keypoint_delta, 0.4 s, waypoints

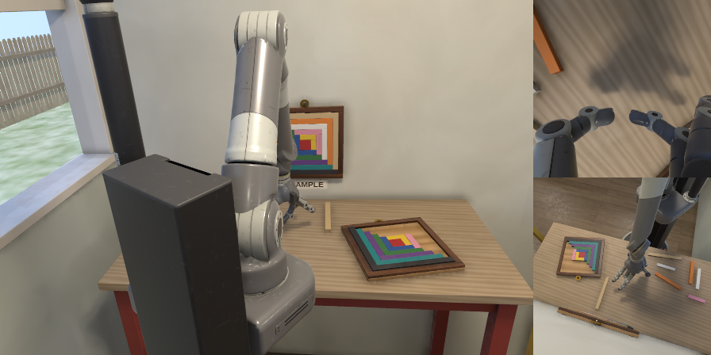R 0 663 1130, -5 99 14, 73 -6 68, 21, tips 0 -24 158, 30 123 159, 0 21 160, -30 125 157. Base. Camera 1573, -3 40 92, 100 6 0

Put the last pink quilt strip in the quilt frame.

R346499534501500492480501498t500500500i500502498m500500500r500499501 B500500500
